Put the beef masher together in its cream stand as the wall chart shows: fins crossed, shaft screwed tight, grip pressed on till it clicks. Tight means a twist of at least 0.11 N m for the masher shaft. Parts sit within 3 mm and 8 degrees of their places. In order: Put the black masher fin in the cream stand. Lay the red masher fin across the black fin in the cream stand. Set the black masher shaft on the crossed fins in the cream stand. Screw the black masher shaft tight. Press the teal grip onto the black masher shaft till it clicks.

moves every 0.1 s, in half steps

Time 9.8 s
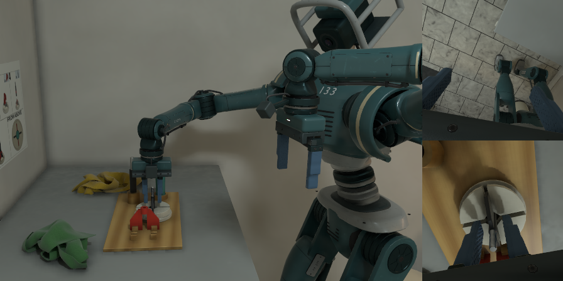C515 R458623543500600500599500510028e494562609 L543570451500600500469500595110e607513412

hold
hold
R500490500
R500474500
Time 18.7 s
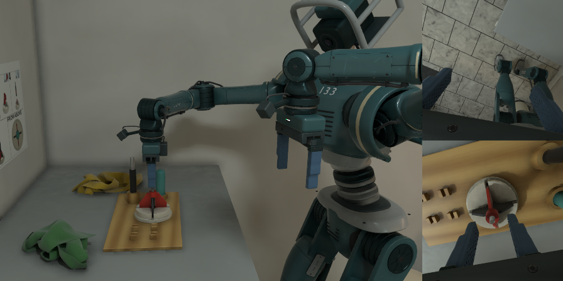C515 R458607543499600500489500599041e493555610 L543570451500600500469500595110e607513412

R476428532500494500500
R461442551500490500500
R450456565500488500500
R449466571501486498500
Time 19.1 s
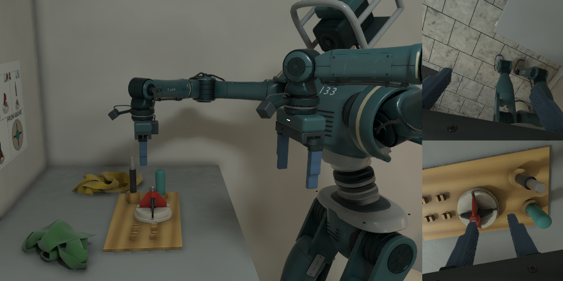C515 R449595555499600500482500598041e494549614 L543570451500600500469500595110e607513412

R447468570500486500500
R455476562500490500500
R464488548500492500500
R477504530500494500500
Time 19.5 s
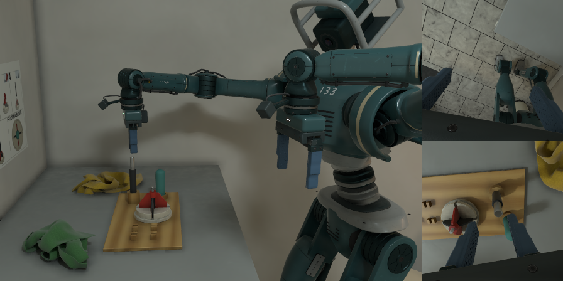C515 R441591566500600500474500597041e495547618 L543570451500600500469500595110e607513412

R489518517
R498520506
R499510502502500501500
R500502500
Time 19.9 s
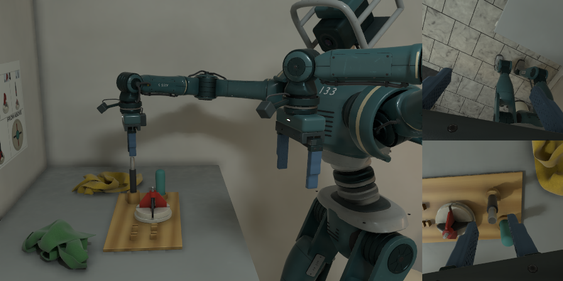C515 R439594568500600500473500596041e495548618 L543570451500600500469500595110e607513412

hold
hold
R501516498
R501536498
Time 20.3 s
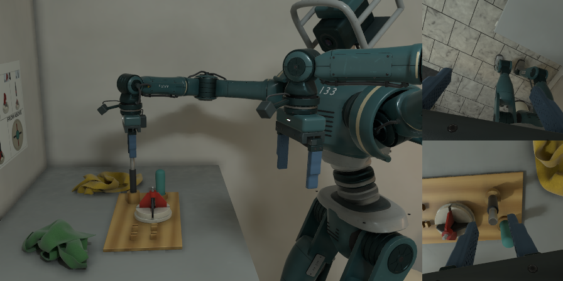C515 R439595568499600500473500596041e495548618 L543570451500600500469500595110e607513412

R500554500
R500562500
R500560500
R500554500
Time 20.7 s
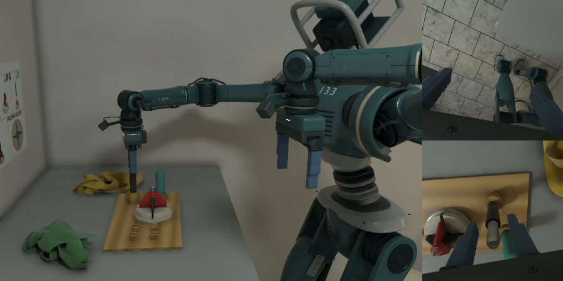C515 R439608568500600500473500596041e495553618 L543570451500600500469500595110e607513412

R500538500
R500524500
R500510500
hold
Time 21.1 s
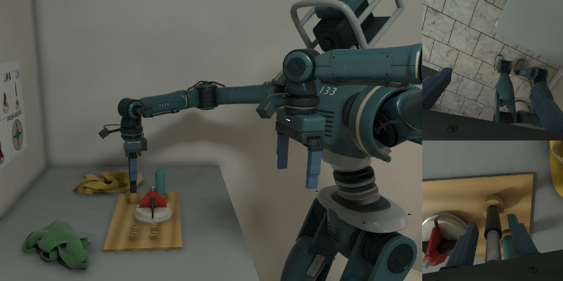C515 R439614568500600500473500596041e495556618 L543570451500600500469500595110e607513412

R500500500
R500500500500500500472
hold
hold
hold
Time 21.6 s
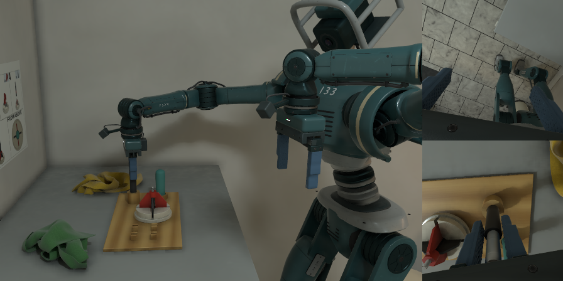C515 R439614568500600500473500596021e495556618 L543570451500600500469500595110e607513412

hold
hold
hold
R500500500500500500490
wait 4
R500482500
R500458500
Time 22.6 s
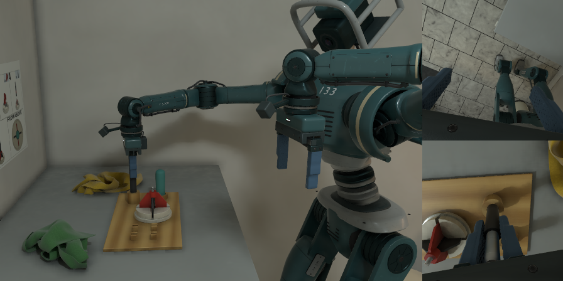C515 R439611568500600500473500596020e495555618 L543570451500600500469500595110e607513412

R500430500
R503410499500498500500
R512402486500490500500
R525412466500478500500
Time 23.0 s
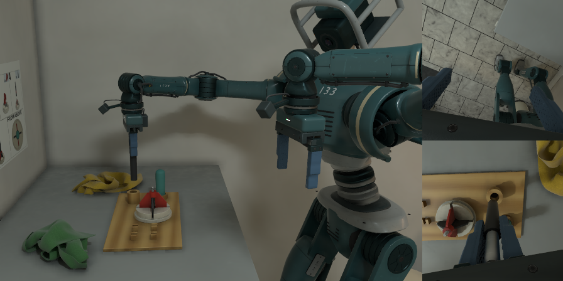C515 R440595567499600500470500595020e495548618 L543570451500600500469500595110e607513412

R541444441500462500500
R553476422501448498500
R557494420501446498500
R551498429500452500500
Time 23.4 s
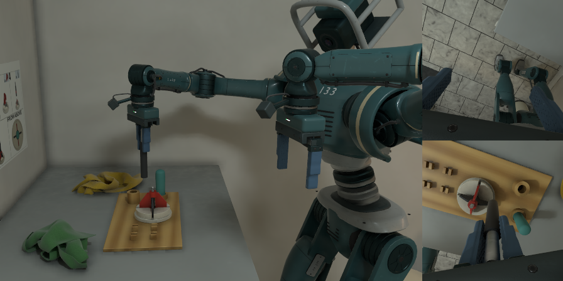C515 R451587552499600501440499580020e493545613 L543570451500600500469500595110e607512412

R541500443500462500500
R531502458500472500500
R519510476500482500500e498498492
R508516488
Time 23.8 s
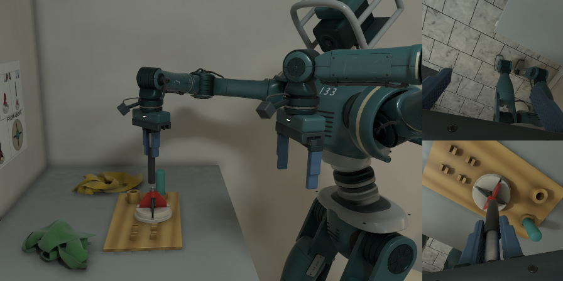C515 R458588543499600501423499564020e492545609 L543570451500600500469500595110e607513412

R501510498
R500504500498500499500
hold
hold
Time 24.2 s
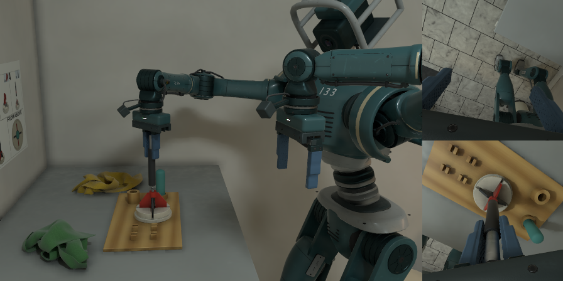C515 R458589543499600500423500563020e492546609 L543570451500600500469500595110e607513412

R502504501
R502508501
R502512501
R500514500
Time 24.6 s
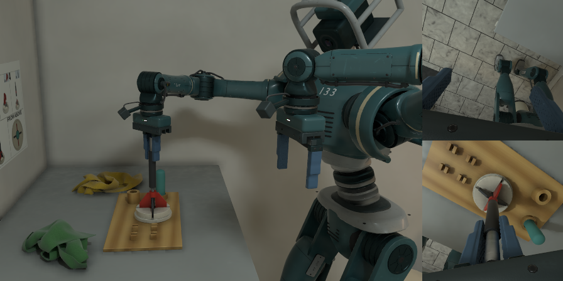C515 R459591543499600500423500564020e492547609 L543570451500600500469500595110e607513412

R500516500
R500514500
R500508500
hold
hold
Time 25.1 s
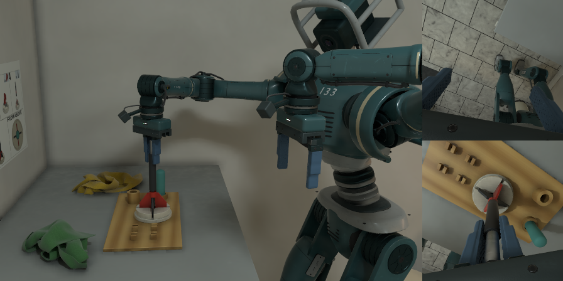C515 R459593543499600500423500564020e492548609 L543570451500600500469500595110e607513412

R500506500500544500500
R500506500500590500500
R500506500500608500500
R500506500500610500500
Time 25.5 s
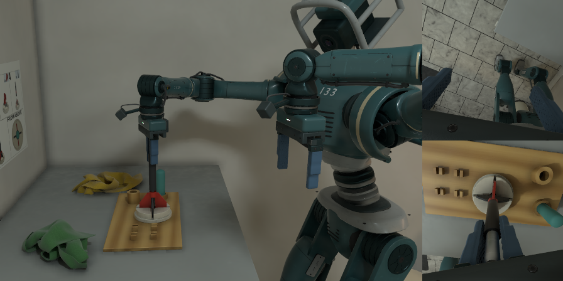C515 R459593543499600500466500594020e492548610 L543570451500600500469500595110e607513412

R500506500500608500500
R500506500500608500500
R500506500501612498500
R500504500501610498500
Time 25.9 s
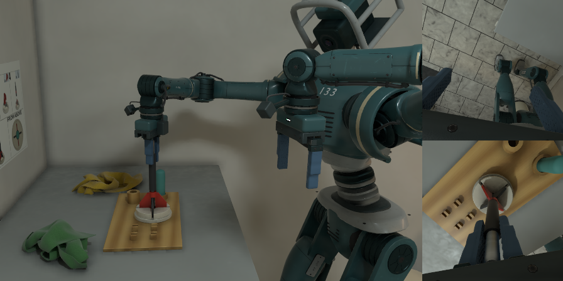C515 R458593543499600500545500589020e492548609 L543570451500600500469500595110e607513412

R500504500500608500500
R502504501500608500500
R500504500500610500500e501496503
R500504500500610500500
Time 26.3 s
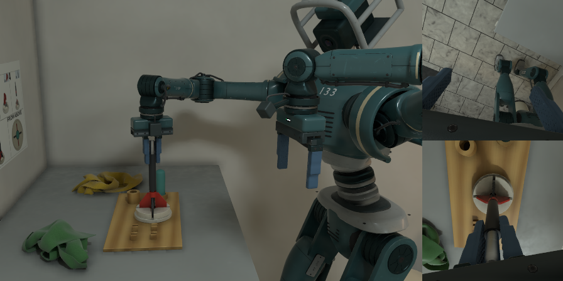C515 R458593543499600500596501529020e492548609 L543570451500600500469500595110e607513412

R500506500500610500500
R500506500500610500500
R500506500500610500500
R500506500498610499500
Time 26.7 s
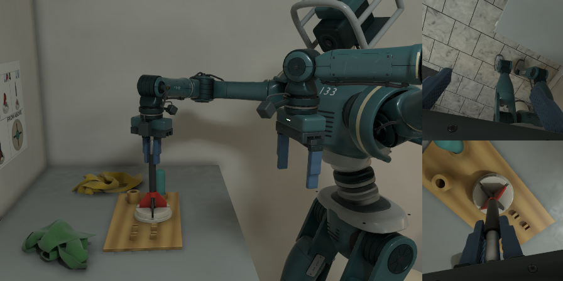C515 R458593543500600500586501450020e492549609 L543570451500600500469500595110e607513412

R501504498498608499500
R501504498500610500500
R501504498500610500500
R500504500498612499500
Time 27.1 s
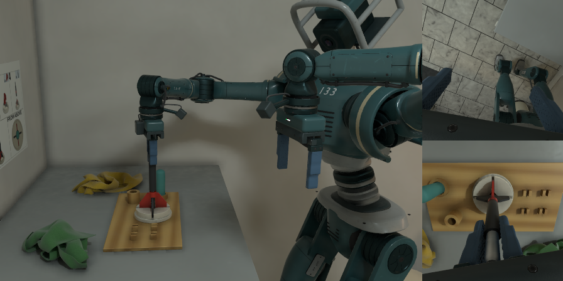C515 R458593543500600501523501403020e492549609 L543570451500600500469500595110e607513412

R500504500498610499500
R500504500500610500500
R501504498500610500500e501496503
R501504498499610502500
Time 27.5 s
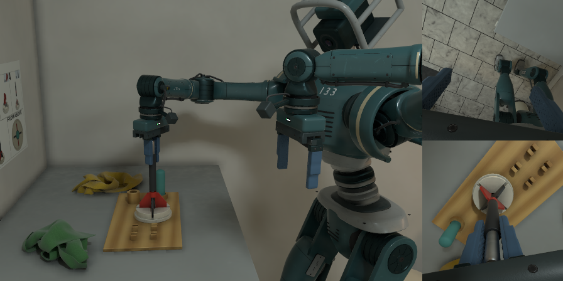C515 R458593543500600500444500417020e492549609 L543570451500600500469500595110e607513412

R500504500499608502500
R500504500500610500500
R500504500500610500500
R500504500500602500514
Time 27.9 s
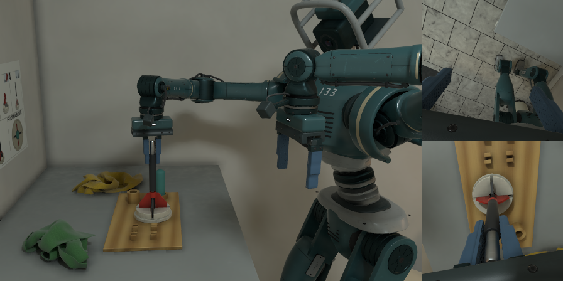C515 R459593543499600500401499484020e492549609 L543570451500600500469500595110e607513412

R500504500500564500511
R500504500500524500500
R500500500
R500500500500492500500
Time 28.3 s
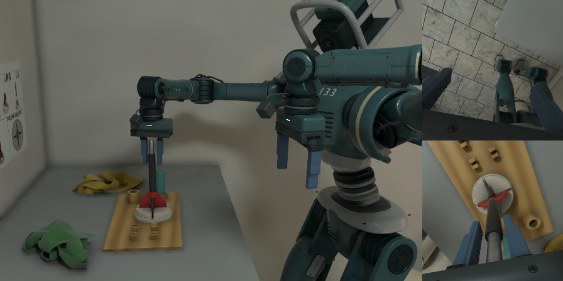C515 R459594543499600500401499512031e492550609 L543570451500600500469500595110e607513412

R500498500500452500500
R500500500500412500500
R500500500500392500500
R500500500500388500500
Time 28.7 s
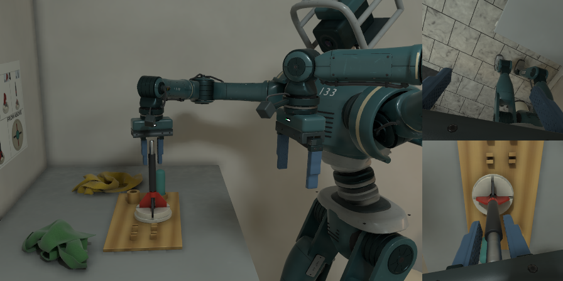C515 R459594543500600500409500459031e492550609 L543570451500600500469500595110e607513412

R500500500500388500500
R500500500500390500500
R500500500500390500500
R500500500502390501500
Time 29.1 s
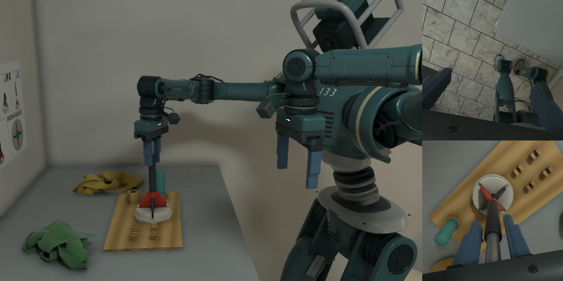C515 R459594543500600500470500405031e492550609 L543570451500600500469500595110e607513412

R500500500502390501500
R500500500500388500500
R500500500501388498500
R500500500501390498500
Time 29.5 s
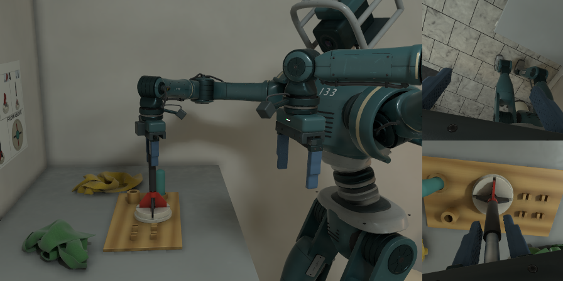C515 R458594543500600500551500414031e492549609 L543570451500600500469500595110e607513412

R500500500500390500500
R500500500500390500500e501492503
R500500500500390500500
R498500499500388500500
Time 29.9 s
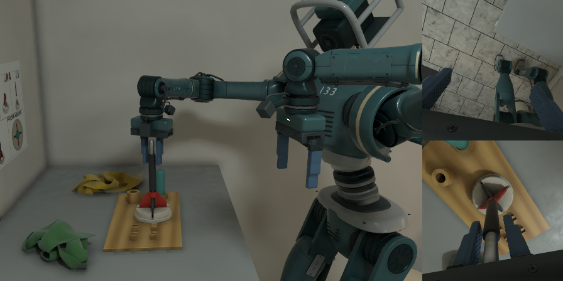C515 R458594543500600501595500469031e492548609 L543570451500600500469500595110e607512412

R500502500500388500500
R500500500501388498500
R500500500501390498500
R500500500500388500500
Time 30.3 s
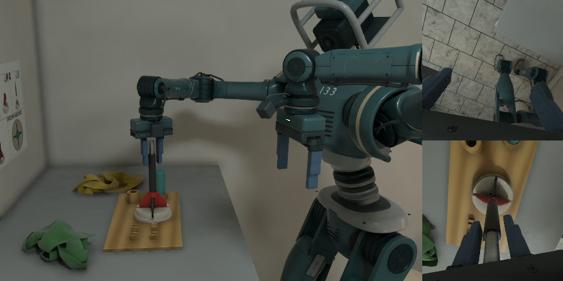C515 R458594543500600501586500550031e492548609 L543570451500600500469500595110e607513412

R500500500500388500500
R500500500500390500500
R500500500500390500500
R500500500501396498500
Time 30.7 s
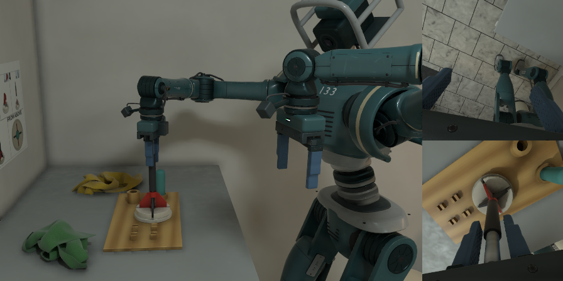C515 R458594543499600500521500598031e492548609 L543570451500600500469500595110e607513412

R500500500501434498500
R500500500500478500500
R500500500
R500500500500500500487
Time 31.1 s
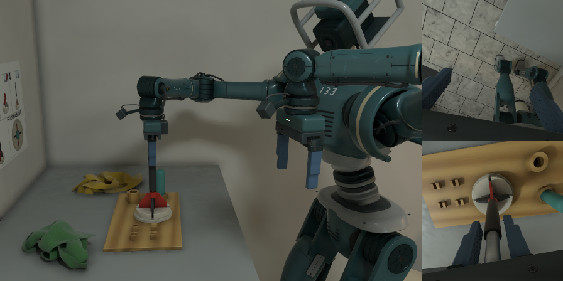C515 R458594543499600500481500598031e492548609 L543570451500600500469500595110e607513412

hold
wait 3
R500500500500500500496
hold
hold
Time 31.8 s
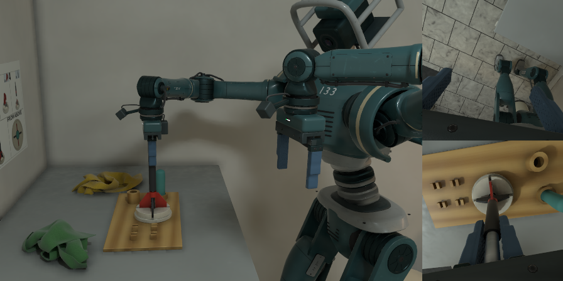C515 R458594543500600500481500598020e492548609 L543570451500600500469500595110e607513412

R500500500500546500500
R500500500500594500500
R500500500500608500500
R500500500500610500500
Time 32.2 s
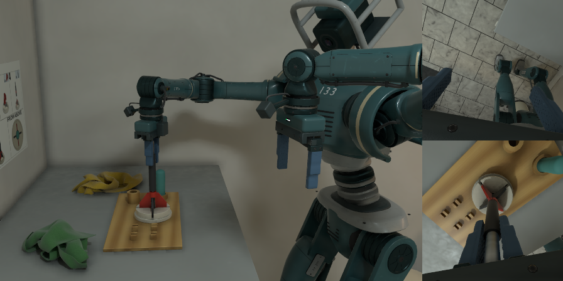C515 R458594543500600500544500590020e492549609 L543570451500600500469500595110e607513412

R500500500500610500500e499494502
R500500500500614500500
R500500500500614500500
R502500501500612500500
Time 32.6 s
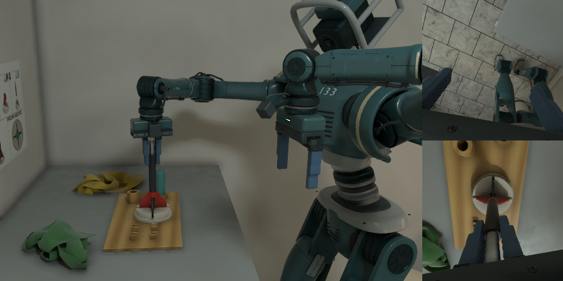C515 R458594543500600500596500527020e492548609 L543570451500600500469500595110e607513412

R502500501500610500500
R502500501500612500500
R500500500500610500500
R500498500500610500500
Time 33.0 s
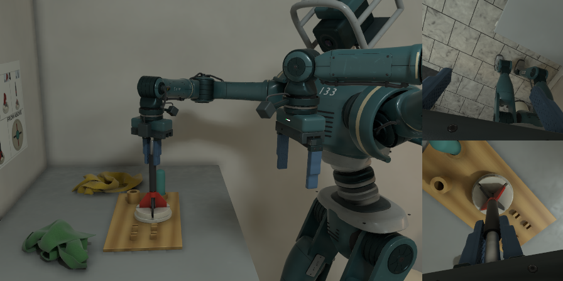C515 R458594543500600500584500446020e492549609 L543570451500600500469500595110e607513412

R500498500500610500500
R500500500500610500500
R500500500500612500500
R500498500500612500500
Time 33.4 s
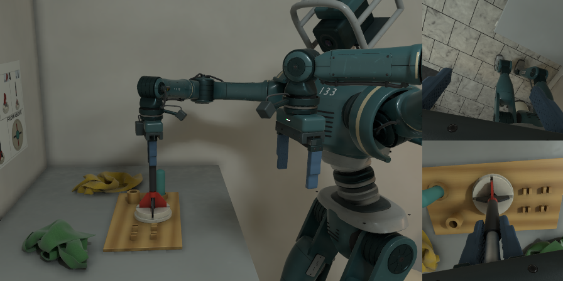C515 R458594543500600500517500401020e492549609 L543570451500600500469500595110e607513412

R500498500500612500500
R500500500500610500500
R500500500500612500500e500496500
R502498501500612500500
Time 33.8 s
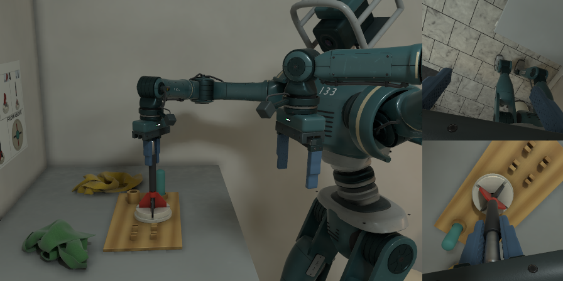C515 R458594543499600500438500421020e492550609 L543570451500600500469500595110e607513412

R502498501500612500500
R500500500498612499500
R500500500500612500500
R500498500500602500515
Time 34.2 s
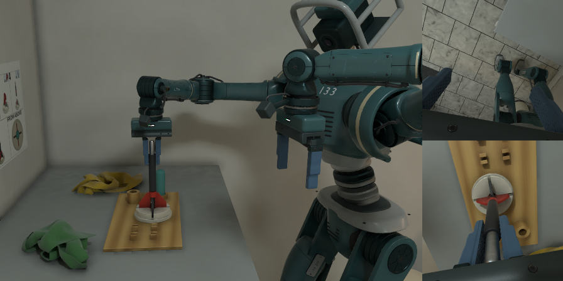C515 R458594543499600500400500493020e492550609 L543570451500600500469500595110e607513412

R501498498500564500511
R501500498500524500500
hold
R500500500500492500500
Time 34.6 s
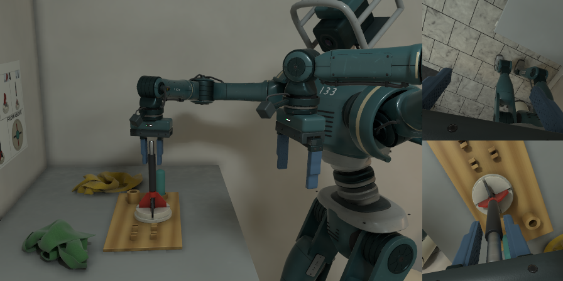C515 R459594543499600500401499512031e492550609 L543570451500600500469500595110e607513412

R500500500500452500500
R502500501500412500500
R502500501500394500500
R499500502500388500500
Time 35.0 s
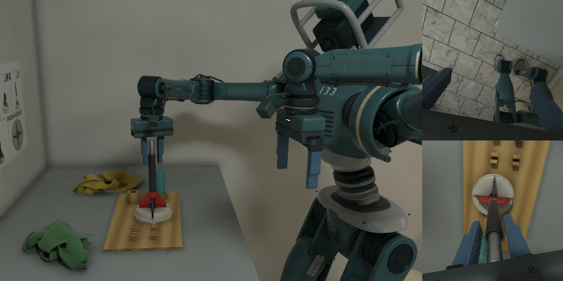C515 R459594543499600500414499449031e492550609 L543570451500600500469500595110e607513412

R498500499500388500500
R500500500500390500500
R500500500500390500500
R500500500500390500500
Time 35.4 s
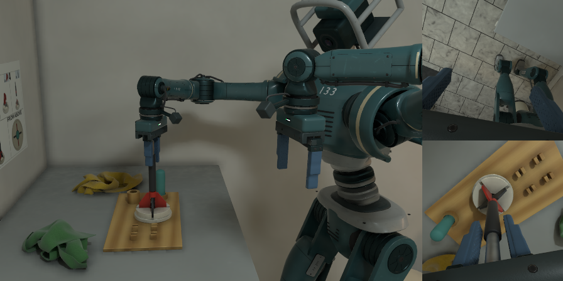C515 R458594543500600500479500402031e492550609 L543570451500600500469500595110e607513412

R500500500502388501500
R500500500502386501500
R500500500501388498500
R500500500501390498500
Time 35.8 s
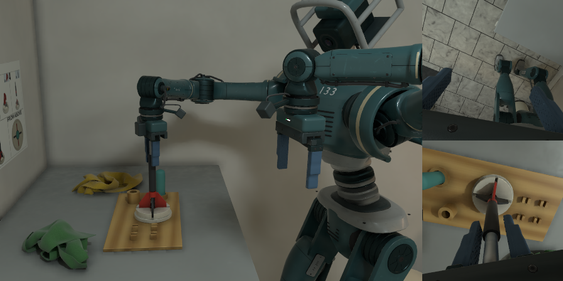C515 R458594543500600500559500420031e492550609 L543570451500600500469500595110e607513412

R500500500500390500500e501494503
R500500500500388500500
R500500500500390500500
R500500500500390500500
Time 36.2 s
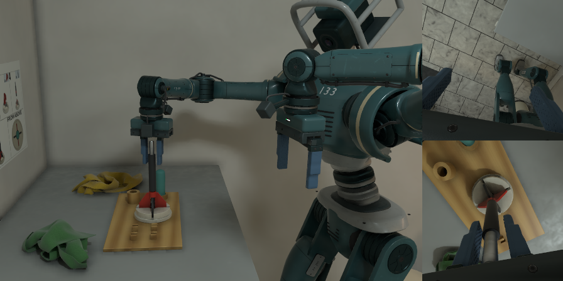C515 R458594543500600501598500481031e492549609 L543570451500600500469500595110e607513412

R500500500500390500500
R500500500500388500500
R500500500501390498500
R500500500501388498500
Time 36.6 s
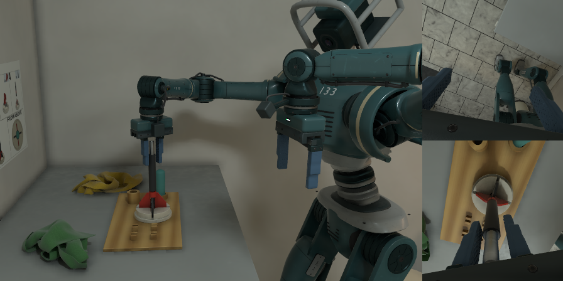C515 R458594543500600501574500567031e492549609 L543570451500600500469500595110e607513412

R498500499500388500500
R500500500500388500500
R500500500500388500500
R500500500500396500500
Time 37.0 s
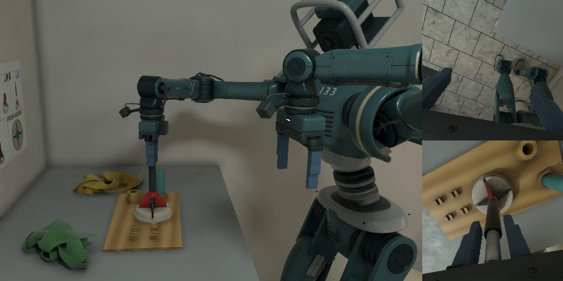C515 R458594543499600500500500600031e492549609 L543570451500600500469500595110e607513412

R500500500500436500500
hold
R500500500501496498500
R500500500500500500487
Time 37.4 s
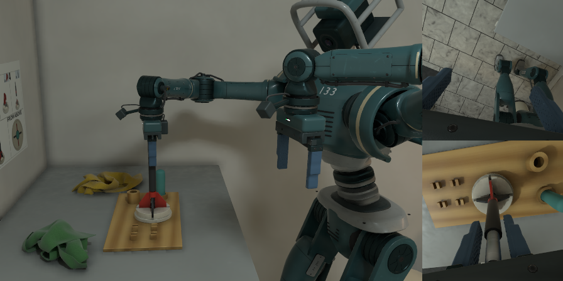C515 R458594543500600500481500598031e492549609 L543570451500600500469500595110e607513412

hold
hold
hold
R500500500501500498496
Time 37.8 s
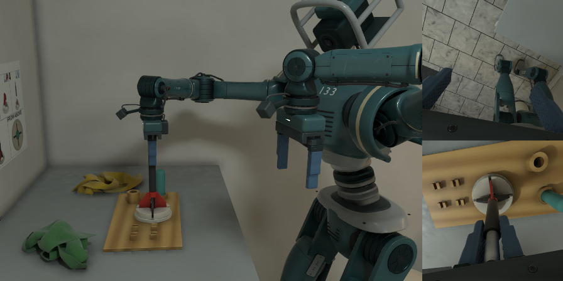C515 R458594543499600500481500598020e492549609 L543570451500600500469500595110e607513412

hold
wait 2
R500500500500500500500
R500500500500508500500
R500500500500546500500
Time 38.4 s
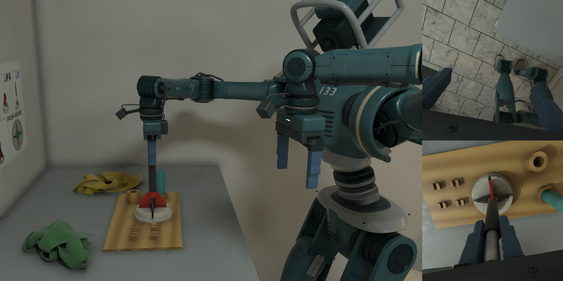C515 R458594543500600500483500599020e492549609 L543570451500600500469500595110e607513412

R500500500500588500500
R500500500500606500500e497494501
R500500500500610500500
R500500500500612500500
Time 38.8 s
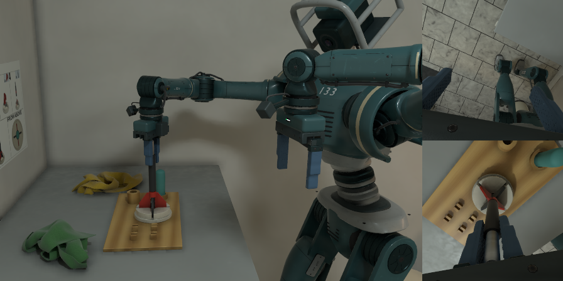C515 R458594543500600500544500590020e492548609 L543570451500600500469500595110e607513412

R500500500500610500500
R500500500500612500500
R502500501500612500500
R502500501500612500500
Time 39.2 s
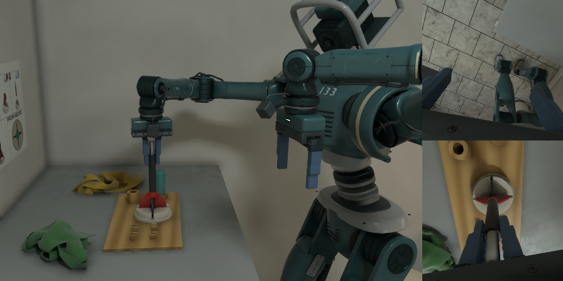C515 R458594543500600500599500517020e492549609 L543570451500600500469500595110e607513412

R500500500500612500500
R500500500500610500500
R500500500500610500500
R500500500500612500500
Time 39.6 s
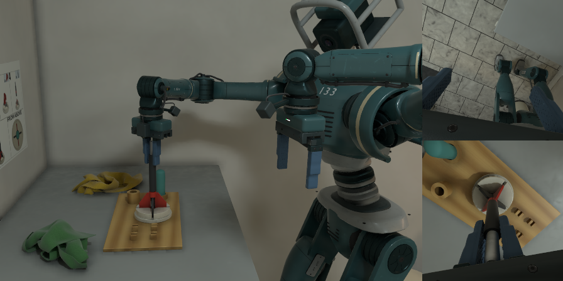C515 R458594543500600500579500438020e492549609 L543570451500600500469500595110e607513412

R500500500500612500500
R502500501500612500500e501496503
R503500499499612502500
R501500498500612500500
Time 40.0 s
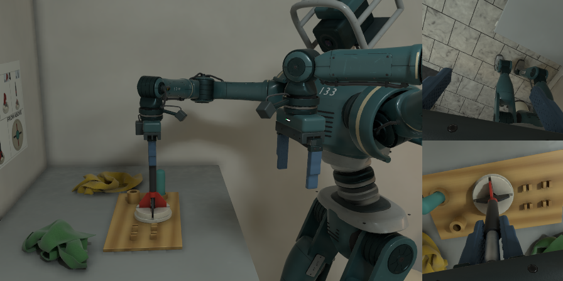C515 R458594543499600500506500400020e492549609 L543570451500600500469500595110e607513412

R500500500498612499500
R500500500498612499500
R500500500500610500500
R500500500500612500500
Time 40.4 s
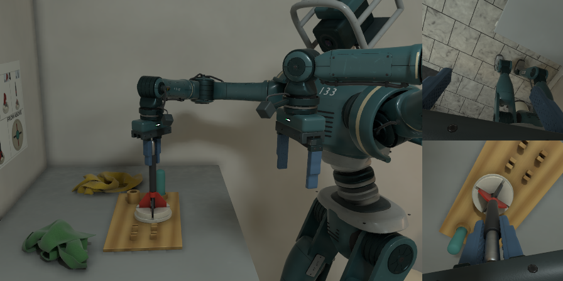C515 R458594543500600500438500421020e492550609 L543570451500600500469500595110e607513412

R500500500500612500500
R500500500500610500500
R500500500500604500515
R500500500500564500511
